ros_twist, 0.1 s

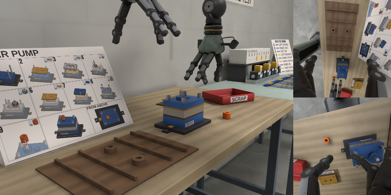R 398 -87 156, 0 0 -100, 13 99 0, 46, tips 0 -33 145, 23 103 129, 0 31 147, -23 102 130. L 426 254 292, 0 0 -100, 100 0 0, 126, tips 0 76 145, 23 -103 129, 0 -74 147, -23 -103 129. Base. Camera -32 738 287, 65 -73 -21, -75 -66 -1

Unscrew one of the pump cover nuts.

right_twist: {linear: {x: 0.024, y: 0.074, z: -0.002}, angular: {x: 0.06, y: -0.05, z: -1.63}}
right_gripper: {position: 0.046}
right_thumb: {thumb_x: 0.000, thumb_y: 0.000, thumb_z: 0.000}
right_index: {index_x: 0.000, index_y: 0.000, index_z: 0.000}
right_middle: {middle_x: 0.000, middle_y: 0.000, middle_z: 0.000}
right_ring: {ring_x: 0.000, ring_y: 0.000, ring_z: 0.000}
left_twist: {linear: {x: 0.000, y: 0.000, z: 0.000}, angular: {x: 0.00, y: 0.00, z: 0.00}}
left_gripper: {position: 0.126}
left_thumb: {thumb_x: 0.000, thumb_y: 0.000, thumb_z: 0.000}
left_index: {index_x: 0.000, index_y: 0.000, index_z: 0.000}
left_middle: {middle_x: 0.000, middle_y: 0.000, middle_z: 0.000}
left_ring: {ring_x: 0.000, ring_y: 0.000, ring_z: 0.000}
cmd_vel: {linear: {x: 0.000, y: 0.000}, angular: {z: 0.00}}
